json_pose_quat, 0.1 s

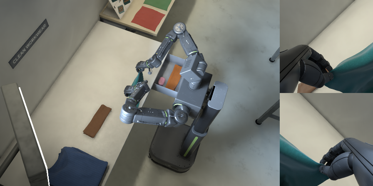R 472 -153 996, 8 0 -100, 100 3 8, 0, tips 13 34 103, 18 47 106, 3 47 105, -11 42 102, -23 43 92. L 468 55 996, 9 0 -100, -100 -3 -9, 0, tips 13 -35 103, 18 -48 105, 4 -46 104, -11 -42 102, -24 -43 92. Base. Camera 85 891 2641, 16 -46 -87, -92 -39 3
{"right": {"position": [0.472, -0.153, 0.996], "rotation": [0.028, 0.697, 0.716, 0.029], "gripper": 0.000, "thumb": [0.013, 0.034, 0.103], "index": [0.018, 0.047, 0.106], "middle": [0.003, 0.047, 0.105], "ring": [-0.011, 0.042, 0.102], "little": [-0.023, 0.043, 0.092]}, "left": {"position": [0.468, 0.055, 0.996], "rotation": [0.031, -0.716, 0.697, -0.030], "gripper": 0.000, "thumb": [0.013, -0.035, 0.103], "index": [0.018, -0.048, 0.105], "middle": [0.004, -0.046, 0.104], "ring": [-0.011, -0.042, 0.102], "little": [-0.024, -0.043, 0.092]}, "base": [0.000, 0.000, 0.000]}

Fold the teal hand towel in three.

{"right": {"position": [0.470, -0.152, 1.000], "rotation": [0.027, 0.697, 0.716, 0.028], "thumb": [0.015, 0.052, 0.095], "index": [0.017, 0.035, 0.101], "middle": [0.004, 0.043, 0.103], "ring": [-0.011, 0.043, 0.102]}, "left": {"position": [0.466, 0.055, 1.000], "rotation": [0.030, -0.716, 0.697, -0.028], "thumb": [0.015, -0.050, 0.096], "index": [0.017, -0.037, 0.101], "middle": [0.004, -0.043, 0.103]}}
